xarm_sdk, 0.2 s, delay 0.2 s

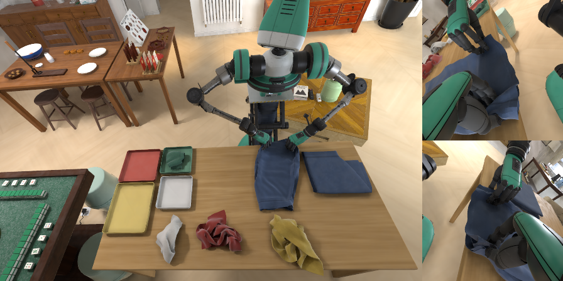R 311 -77 42, 3 9 -100, 26 96 9, 1, tips 14 39 124, 21 53 126, 4 57 124, -12 48 122, -28 50 109. L 315 98 17, 2 -7 -100, -20 98 -8, 20, tips 15 -27 124, 21 -63 126, 4 -62 126, -12 -56 122, -28 -57 109. Base. Camera 1082 -307 1108, -61 -8 -79, 0 100 -9
right.set_servo_cartesian([311.1, -77.2, 42.0, 174.7, 0.1, 164.6])
right.set_gripper_position(6)
right.move_thumb(14.0, 39.0, 123.7)
right.move_index(21.3, 52.5, 126.3)
right.move_middle(4.1, 56.8, 124.5)
right.move_ring(-12.4, 48.1, 121.9)
right.move_little(-27.5, 49.5, 109.5)
left.set_servo_cartesian([315.0, 98.0, 17.4, -175.7, 0.0, -168.4])
left.set_gripper_position(179)
left.move_thumb(14.5, -27.2, 124.5)
left.move_index(21.0, -62.7, 126.4)
left.move_middle(4.4, -62.3, 125.7)
left.move_ring(-12.3, -55.5, 121.9)
left.move_little(-27.6, -57.5, 109.3)
base.move(0.0, 0.0, 0.0)

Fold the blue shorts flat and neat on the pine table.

right.set_servo_cartesian([311.4, -77.1, 42.0, 174.7, 0.1, 164.6])
right.set_gripper_position(0)
right.move_thumb(19.9, 71.1, 107.2)
right.move_index(19.1, 29.8, 115.9)
right.move_middle(4.1, 49.1, 121.1)
right.move_ring(-12.2, 47.3, 121.5)
right.move_little(-27.6, 49.8, 109.5)
left.set_servo_cartesian([314.0, 99.2, 13.9, -175.9, -0.1, -168.4])
left.set_gripper_position(0)
left.move_thumb(15.4, -36.7, 124.7)
left.move_index(21.0, -57.2, 125.5)
left.move_middle(4.4, -53.6, 125.0)
left.move_ring(-12.4, -46.8, 122.0)
left.move_little(-27.8, -49.4, 109.3)
